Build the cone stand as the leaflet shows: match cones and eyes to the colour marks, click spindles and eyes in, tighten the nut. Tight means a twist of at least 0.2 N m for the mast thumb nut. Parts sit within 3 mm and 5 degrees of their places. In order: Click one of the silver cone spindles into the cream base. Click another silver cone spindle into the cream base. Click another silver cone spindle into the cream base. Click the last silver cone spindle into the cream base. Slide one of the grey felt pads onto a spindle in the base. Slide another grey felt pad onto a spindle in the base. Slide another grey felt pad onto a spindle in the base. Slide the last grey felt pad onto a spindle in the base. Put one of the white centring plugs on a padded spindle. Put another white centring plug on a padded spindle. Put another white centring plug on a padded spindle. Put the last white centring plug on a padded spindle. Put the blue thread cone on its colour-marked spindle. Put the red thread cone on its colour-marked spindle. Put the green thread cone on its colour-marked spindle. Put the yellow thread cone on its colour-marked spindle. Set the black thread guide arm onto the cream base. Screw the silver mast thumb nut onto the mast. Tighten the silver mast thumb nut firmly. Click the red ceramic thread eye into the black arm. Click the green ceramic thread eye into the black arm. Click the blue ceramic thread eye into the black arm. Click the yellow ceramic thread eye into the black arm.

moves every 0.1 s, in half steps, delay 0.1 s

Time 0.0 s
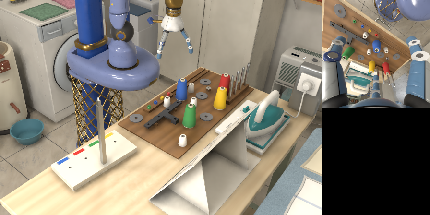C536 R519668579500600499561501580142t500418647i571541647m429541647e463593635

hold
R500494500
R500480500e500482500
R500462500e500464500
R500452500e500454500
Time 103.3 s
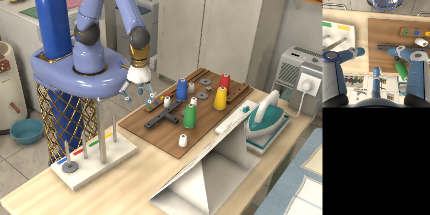C536 R492694526499600499590502543060t500462640i533519640m467519640e457584581

R602512551501490498500
R602512551501490498500
R603510549501490498500
R603514549501488498500
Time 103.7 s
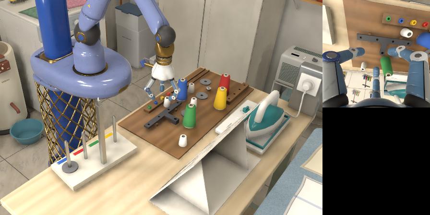C536 R514696536498600499587502550060t500462640i533519640m467519640e468588583

R599522550501486498500
R586546545501490498500
R569570538
R542582523
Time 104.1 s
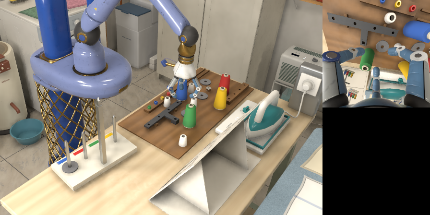C536 R534701546498600499582502557060t500462640i533519640m467519640e480594584

R519578507e542536497
R503550499
hold
hold
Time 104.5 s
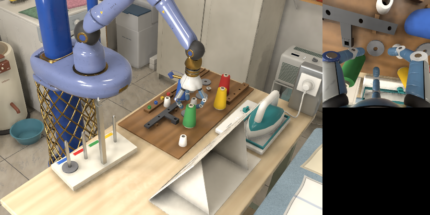C536 R540716549498600499582502557060t500462640i533519640m467519640e489602583

hold
hold
hold
R499516497
R497534497
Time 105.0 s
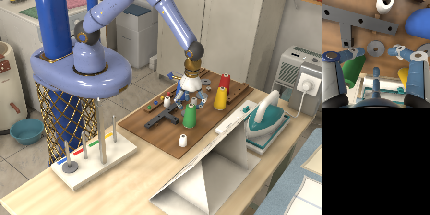C536 R540716549499600499582501557060t500462640i533519640m467519640e489602583

R499546497
R500546500
R499534502
R499522502t500502498i498499497m502499497
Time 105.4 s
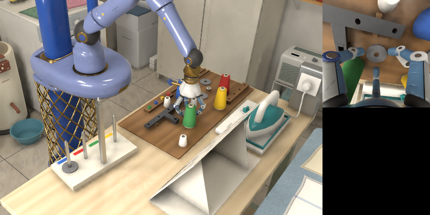C536 R540725548499600499582501557060t500462640i533519640m467519640e492606581

R500510500t500505493i496498494m504497494
R500508500t500505494i496498494
R500506500i496498495m504498495
R499504502i500499500m500500499
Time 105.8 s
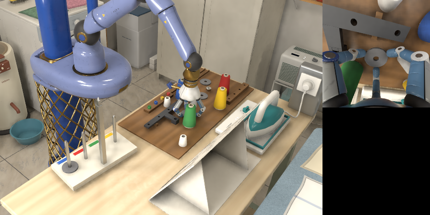C536 R539728548499600499582501557052t500466635i529517635m471517635e493608581

Rt500500503i498499500m502499500
Rt500501504i495497499m505497499
R500500500
R500502500500498500500t500503500i494497496m506497496
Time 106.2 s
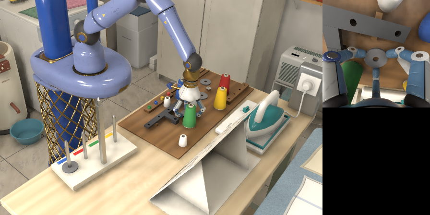C536 R539728549499600499582501557050t500466635i528516634m471516634e493608581

Rt500503498i495497497m505497497
Rt500504498
Rm505498498
R500500500
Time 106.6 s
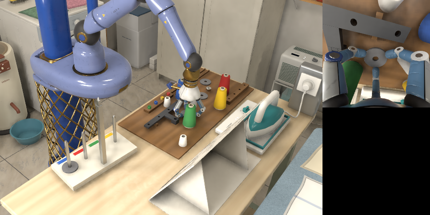C536 R539728549499600499582501558048t500466636i527515632m472515633e493608581

hold
hold
R500498500
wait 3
R500496500
R500492500t500504498i496498499m504497499
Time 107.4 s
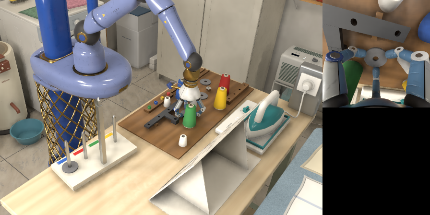C536 R539728549499600499582501558048t500467636i527515633m472515633e493608581

R500488500
R500484500
R500478500
R500474500
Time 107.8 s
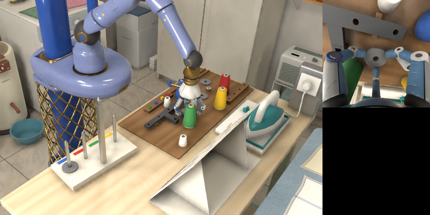C536 R539725549499600499582501558048t500467635i527516633m472515633e492606581

R500482500
hold
hold
hold
R497464497
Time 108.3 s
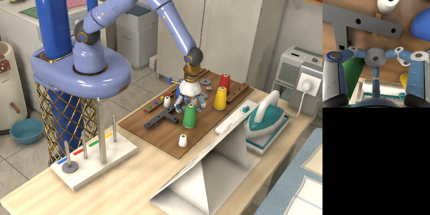C536 R539722549499600499582501558048t500467635i527516633m472515633e491605582

R493426495
R477404487
R458408477500502500500
R433430463500506500500
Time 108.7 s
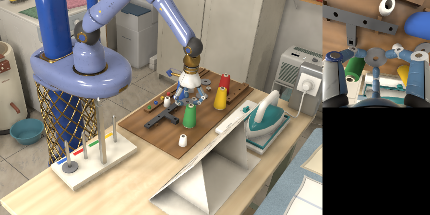C536 R537710547500600499582501558048t500467635i527516633m472515633e484598583

R413454455501510503500e444462499
R404472449501512503500e450472495
R402480448501510503500e452474492
R398484447499510502500
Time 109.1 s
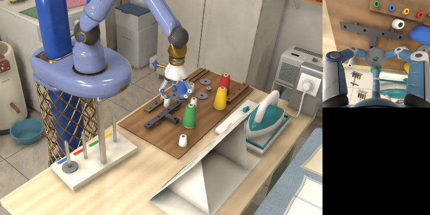C536 R521698539500600499585501553048t500467635i527516633m472515633e472590583

R398484449499510502500
R398482449499508502500
R400480448502508501500
R400480448502510501500
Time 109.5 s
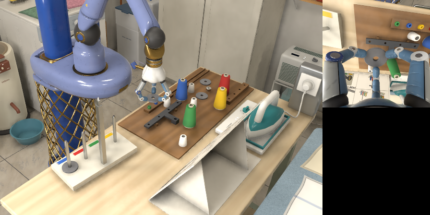C536 R500695528500600499588501547048t500467635i527516633m472515633e461585581

R398480447499510502500
R397482446499510502500
R400482448499508502500
R400482448499508502500
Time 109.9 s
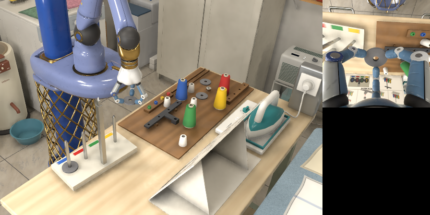C536 R479691517500600499591500541048t500467635i527516633m472515633e453583578

R398480447499510502500
R400480448499510502500
R402482448499510502500
R403484446499510502500e496512466
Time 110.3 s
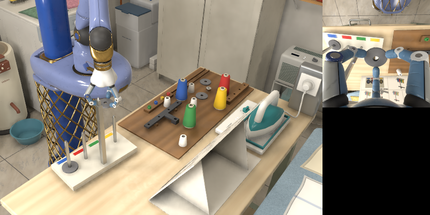C536 R458687506500600499594501534048t500467635i527516633m472515633e448583574

R406484439499510502500
R425484427499510502500
R450486414500508500500
R500498412
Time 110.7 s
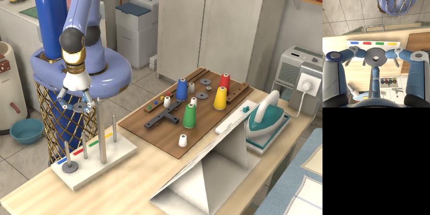C536 R439683493499600499596501528048t500467635i527515633m472515633e447586565

R543514418
R551542443
R535558466
R517544485
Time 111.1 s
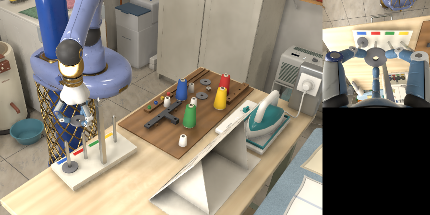C536 R443686477499600500597501526048t500468635i527515633m472515633e452595551

hold
hold
hold
R502508501
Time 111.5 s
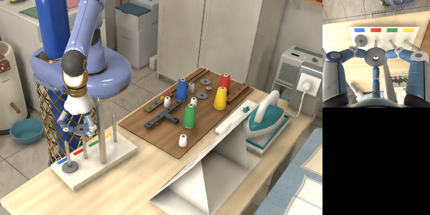C536 R445692475499600500597501526048t500468635i527515633m472515633e453598549

R503518499
R503528499
R501538498e513514488
R500556500
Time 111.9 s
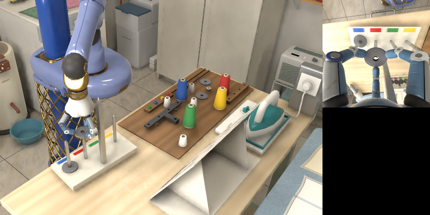C536 R445695475499600500597501526048t500468635i527515633m472515633e454599548

R502572501
R500572500i494497497m506497497
R499562502t500501498i495498498m505498498
R499546502t500506499i499500501m501500501
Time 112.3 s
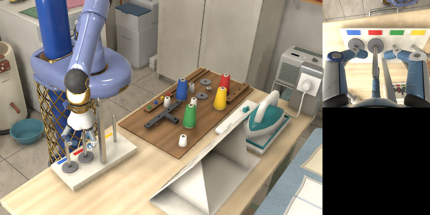C536 R445709475499600500597501526039t500471634i523513632m476513632e456604543

R499532502t500507499i498499502m503499502
R500514500i498499502
Rt500504500i497498501m504498501
Rt500503500i496497500m504498500
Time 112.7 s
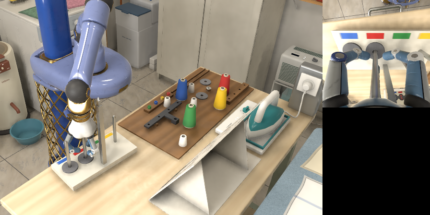C536 R445716475499600500597501526032t500476633i521512632m479512632e456607540

Rt500503500i496497500m505497500
Rt500504500i496497500m505497500
Rt500504500i496498500m505497500
Rt500504500i495498500m505497500
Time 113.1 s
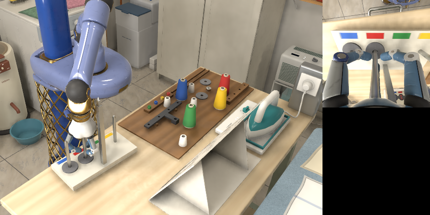C536 R445716475499600499597501526021t500480633i516509633m485509633e456607540

Rt500504500i495498500m505497500
Rt500504500i495497500m505497500
Rt500505500i496497500m503499500
Rt500497500i505502500m494503499
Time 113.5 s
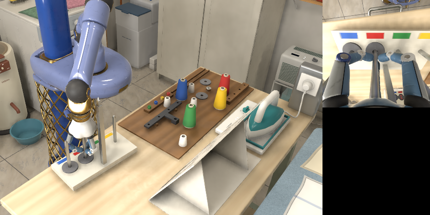C536 R445716475499600499597501526011t500485633i511507633m489506633e456607540

Rt500489499i511506500m488507498
Rt500481498i518510499m481511497
Rt500481502i517510503m482510503
Rt500486507i516510509m485509510
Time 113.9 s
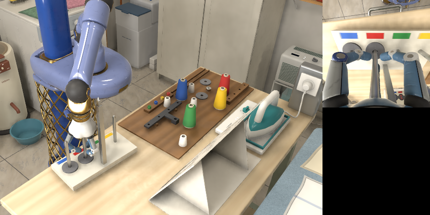C536 R445716475499600499597501526029t500476633i519510633m480511632e456607540

Rt500492509i510506509
hold
Rt500497503
hold
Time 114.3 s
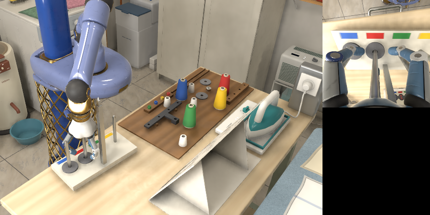C536 R445716475499600499597501526063t500462641i534520641m465520641e456607540

Rt500498501
Rt500501499
hold
Rt500500499
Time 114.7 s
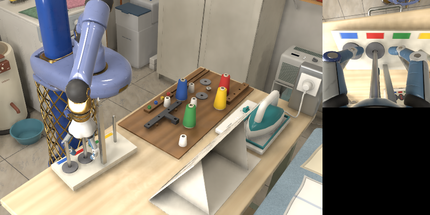C536 R445716475499600499597501526064t500460642i534520642m465520642e456607540

hold
Rt500499501
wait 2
R500464500
R503426499
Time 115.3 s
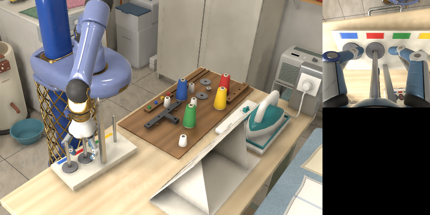C536 R445716475499600499597501526064t500460642i534520642m465520642e456607540

R502400501
R499396504t500502498i498499498m502499498
R486394514t500504499i497498499m504497499e489460545
R477406530t500502498i499499498m502499498
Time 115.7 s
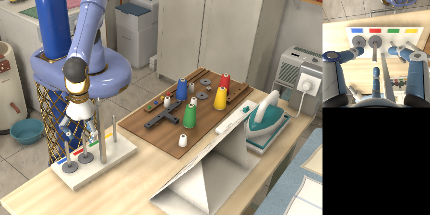C536 R445695476499600499597501526062t500461641i533519641m466520641e454599547

R487444559t500502500i498499500m503498500
R508484583t500504499i495497499m505497499
R541506587502494501500t500499499i501501499m499501499
R568510578502488501500i502501499m498501499
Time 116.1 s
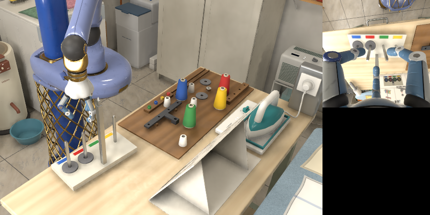C536 R444686489499600498596501526054t500465640i530517640m470517640e451589560

R585510572502488501500
R586510571502490501500m498501500
R584510570502490501500
R585512572502490501500
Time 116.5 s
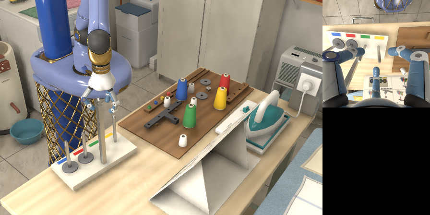C536 R461688504499600499594502534060t500462639i533519639m468519639e451584572

R585510572500492500500
R585510574501492498500
R585508574503490499500
R585506572503490499500
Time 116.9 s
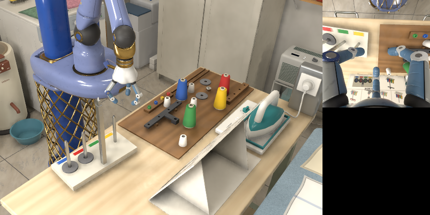C536 R479690519499600498592502540060t500462639i533519639m467519639e452582580

R588506571501490498500
R587508569501492498500e525504523
R584510565502492501500
R588512567502490501500
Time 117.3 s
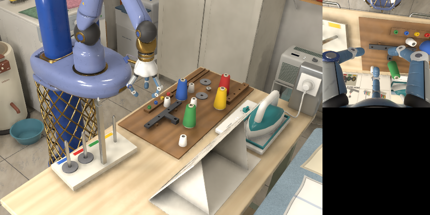C536 R497692534499600498589502546060t500462639i533519639m467519639e455582584

R586510571501490498500
R585506572501490498500
R588506571501492498500
R590510570501492498500
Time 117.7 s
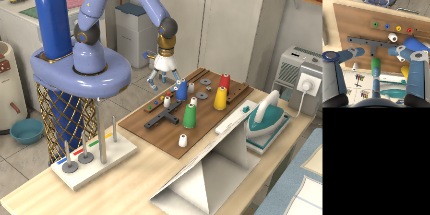C536 R515693549498600499585502552060t500462639i533519639m467519639e463584588

R589512570501490498500
R587512569501490498500
R586512571501490498500
R584512570501490498500e550528526
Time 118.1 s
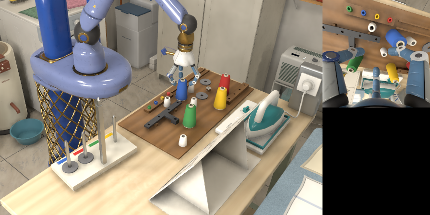C536 R534696563499600499582502558060t500462639i533519639m467519639e473589591

R582514571501490498500
R582520571501488498500
R573544561
R558568544501496498500
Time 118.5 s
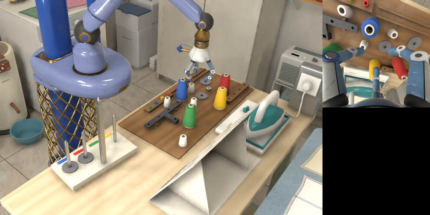C536 R551700578498600499577502564060t500462639i533519639m467519639e484596596

R535580527
R515574510
R502546501
hold
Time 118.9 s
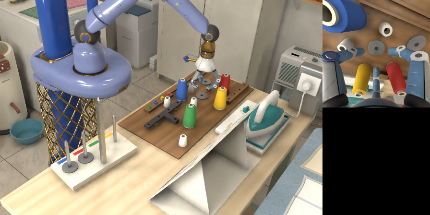C536 R558715583498600499576502564060t500462639i533519639m467519639e494605598

hold
hold
R500516500
R502534501
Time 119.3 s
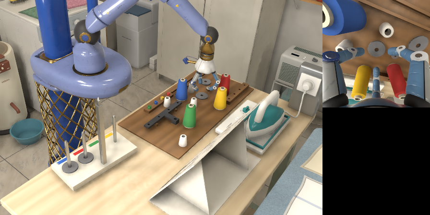C536 R558716583499600499576501564060t500462639i533519639m467519639e495606598

R502546501
R503546499
R500538500
R500526500t500502499i497499497m502499497
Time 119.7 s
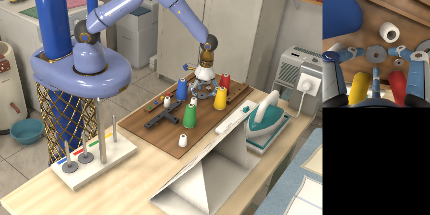C536 R558726583499600499576502564060t500462639i533519639m467519639e498610597

R500514500t500506494i495497494m504497494
R500508500m504497494
R500508500i496498496m504498496
R500504500t500500501i501500500m501500500
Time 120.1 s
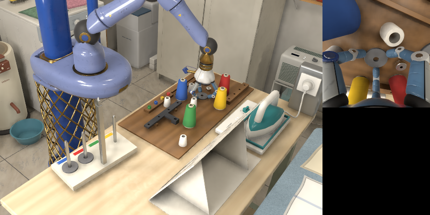C536 R558728583499600499576502564051t500466635i529517635m471517634e500612597

Rt500499505i497498500m503498500
R499502502t500501504i495497499m505497499
hold
Rt500504498i494497496m505497496
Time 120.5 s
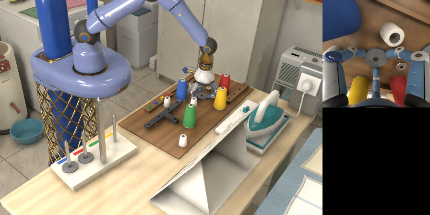C536 R558728583499600498576502564049t500466637i528516634m472516634e500612597

Rm504498497
Ri496497497
Rm504498499
R499502502
R499500502
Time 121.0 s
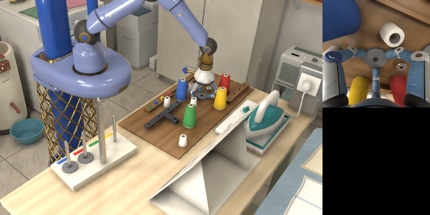C536 R558728583499600499576501564048t500466635i527515632m473515632e500612597

hold
R500500500
R500498500t500505499i496496499
Rt500506498i495496498m505497498
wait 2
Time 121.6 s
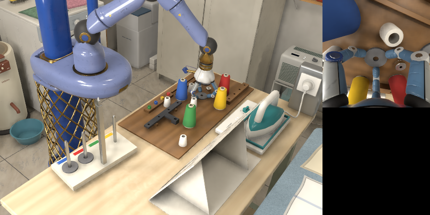C536 R558728583499600499576501564048t500467636i527515633m473515633e499612597

R500496500
R500492500t500505498i496496498m503497499
R500488500
R498486499
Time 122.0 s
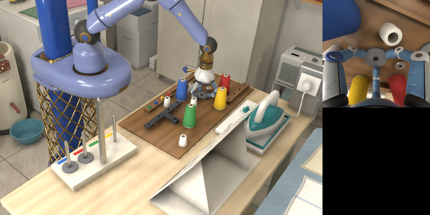C536 R558727583499600499576501564048t500467635i527515633m473515633e499612597

R498480499t500504498e492490510
R498476499i497497499m502497499
R500482500
R500494500
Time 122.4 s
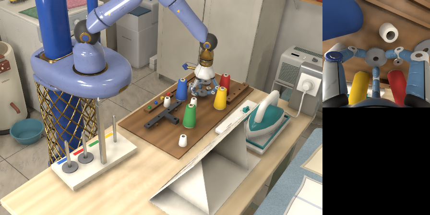C536 R558723583499600499576501565048t500467635i528515633m473515633e498610598

hold
hold
R500462500
R498422499
R490398492
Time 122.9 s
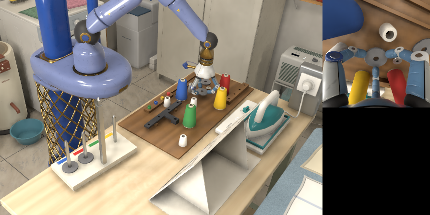C536 R558720583499600499576501564048t500467635i528515633m473514633e496608598

R480398479
R459418456500506500500
R437442436499510502500
R425466427499510502500
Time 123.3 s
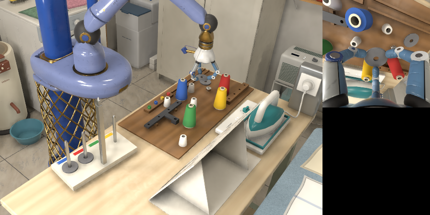C536 R553700579500600499577501563048t500467635i528515633m473514633e486598597

R422482424499510502500t500503499i496496498m503499499
R417490422499510502500
R413490420501512503500
R412490418502512501500e458478481
